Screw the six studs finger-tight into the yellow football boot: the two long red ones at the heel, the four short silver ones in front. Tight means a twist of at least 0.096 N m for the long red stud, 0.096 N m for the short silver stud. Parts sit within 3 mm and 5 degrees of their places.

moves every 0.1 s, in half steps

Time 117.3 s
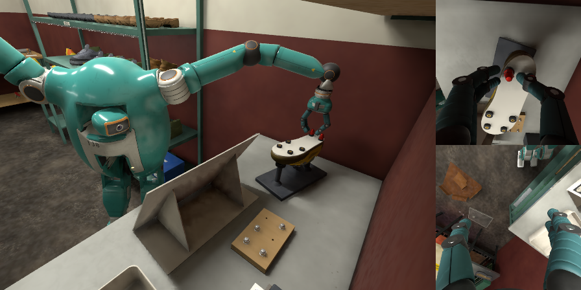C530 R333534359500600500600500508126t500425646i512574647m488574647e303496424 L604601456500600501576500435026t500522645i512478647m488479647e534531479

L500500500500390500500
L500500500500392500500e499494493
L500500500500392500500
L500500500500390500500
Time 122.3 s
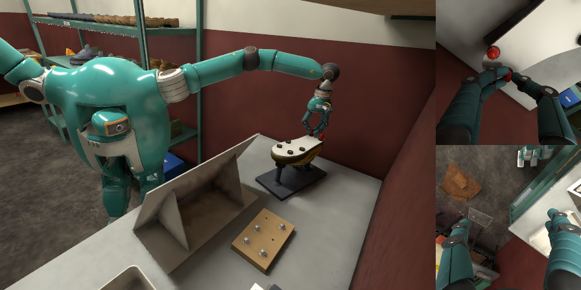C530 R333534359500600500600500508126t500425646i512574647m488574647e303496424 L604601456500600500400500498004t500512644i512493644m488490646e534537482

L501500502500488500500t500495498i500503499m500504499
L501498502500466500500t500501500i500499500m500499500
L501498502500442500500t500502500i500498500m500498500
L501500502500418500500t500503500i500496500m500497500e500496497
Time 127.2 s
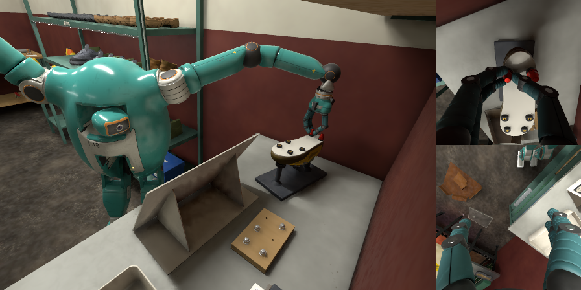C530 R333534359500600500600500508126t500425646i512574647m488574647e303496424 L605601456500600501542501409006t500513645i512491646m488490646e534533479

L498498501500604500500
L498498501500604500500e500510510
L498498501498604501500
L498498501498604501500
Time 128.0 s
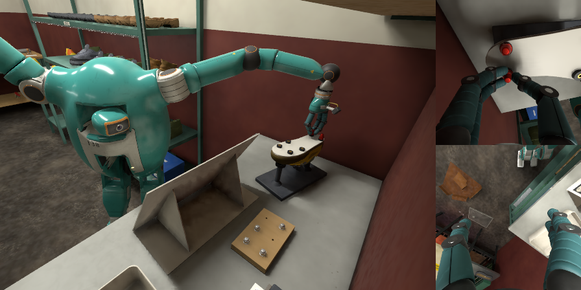C530 R333534359500600500600500508126t500425646i512574647m488574647e303496424 L604601456500600500408500461006t500513645i512491645m488490646e534536482

L501498502500596500500
L501498502500560500500
L501498502500520500500
L501498502500504500500
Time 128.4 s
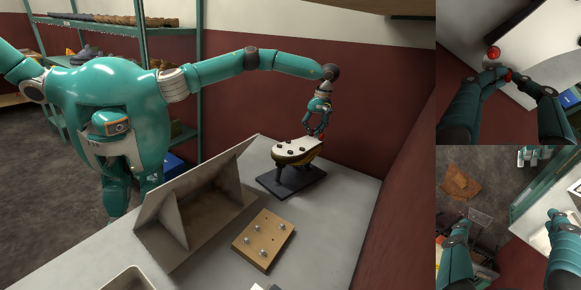C530 R333534359500600500600500508126t500425646i512574647m488574647e303496424 L604601456500600500400500497006t500513645i512491645m488490646e534537482

hold
hold
L501498502500494500500t500487495i500508497m500510496
L501498502500486500500t500496499i500503499m500503499
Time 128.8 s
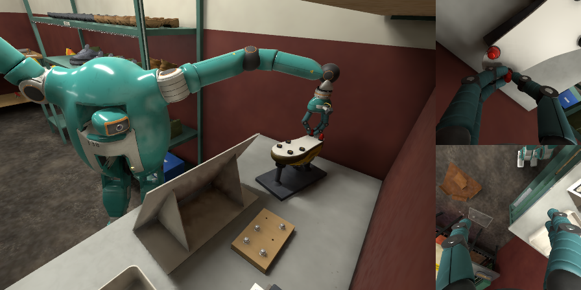C530 R333534359500600500600500508126t500425646i512574647m488574647e303496424 L604601456500600500400500495006t500513645i512491646m488490646e534537482

L501498502500466500500t500501500i500499500m500499500
L501498502500444500500t500502500i500497500m500498500e500502497
L500500500500422500500t500503500i500496500m500497500
L500500500500404500500t500504499i500495500m500495500
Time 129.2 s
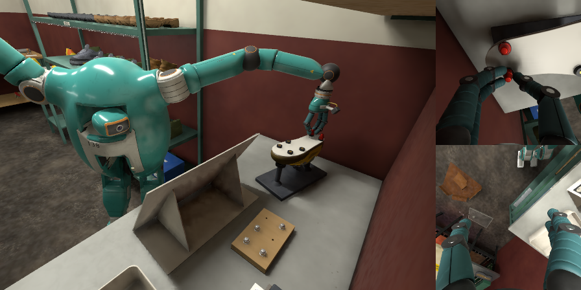C530 R333534359500600500600500508126t500425646i512574647m488574647e303496424 L604601456500600500414500449012t500517645i512489646m488487646e534537481

L500500500500398500500t500507500i500489501m500492500
L500500500500400500500t500505500i500489501m500493500e500494497
L500500497502400499500i500493500
L500500497502398499500i500498500m500497500
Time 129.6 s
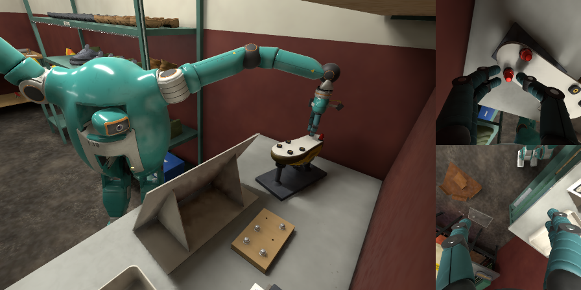C530 R333534359500600500600500508126t500425646i512574647m488574647e303496424 L604601456500600501475501403026t500522645i512479646m488480646e534535480

L500500500500398500500
L500498500499398498500e499496498
L500498500499398498500
L498500501500400500500
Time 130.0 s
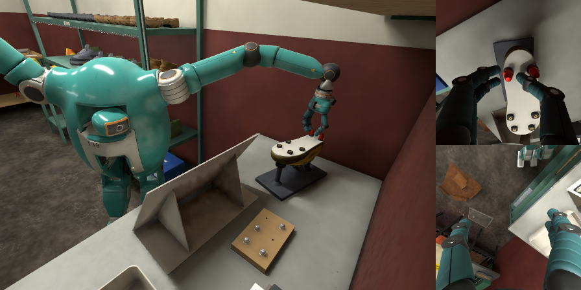C530 R333534359500600500600500508126t500425646i512574647m488574647e303496424 L604601456500600501550500413026t500522645i512479646m488479646e534533479

L500500500500398500500
L500500500500398500500e502496496
L500500500500398500500
L501502502500404500500
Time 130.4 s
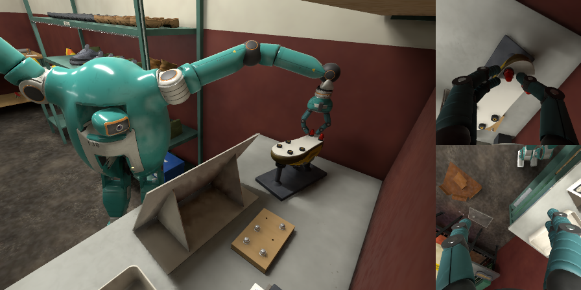C530 R333534359500600500600500508126t500425646i512574647m488574647e303496424 L604601456500600501593500464026t500522645i512479646m488479646e534531478

L500502500500426500500
L500500497500454500500
L500500497500478500500
L500500500
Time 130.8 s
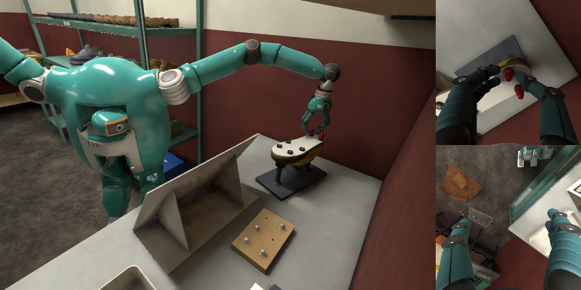C530 R333534359500600500600500508126t500425646i512574647m488574647e303496424 L604601456500600501600500503026t500522645i512479646m488479646e534530477

hold
L501500502500500500500
L500500500
Lt500496500i500504500m500504500
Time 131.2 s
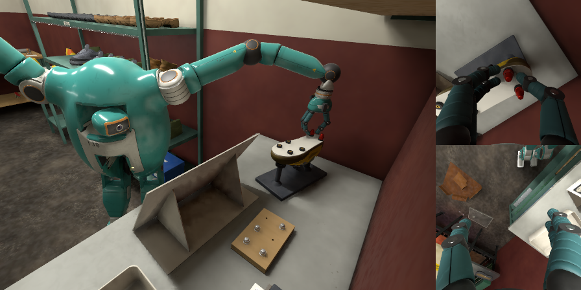C530 R333534359500600500600500508126t500425646i512574647m488574647e303496424 L604601456499600500600501503026t500522645i512479646m488479646e534530477

Lt500489500i500511500m500511500
Lt500495498i500504499m500504499
Lt500498500i500502500m500502500
Lt500498500i500501500m500501500
Lt500489497i500508498m500508498
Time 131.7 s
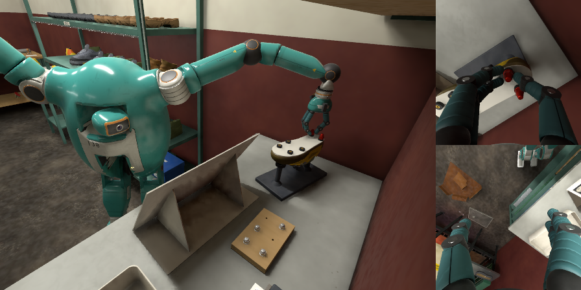C530 R333534359500600500600500508126t500425646i512574647m488574647e303496424 L604601456500600501600500503015t500517645i512485646m488485646e534530477

Lt500481492i500515495m500515495
Lt500477488i500517493m500517493
Li500512495
Lt500478489i500513494m500514494
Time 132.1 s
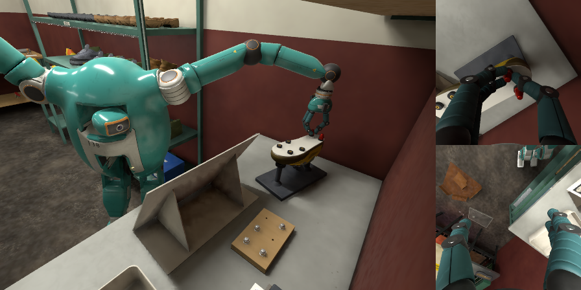C530 R333534359500600500600500508126t500425646i512574647m488574647e303496424 L605601456500600501600500503006t500513644i512491645m488490645e534530476

L497498500500504500500
L497498500500520500500
L497498500500540500500
L497498500500566500500e499508511
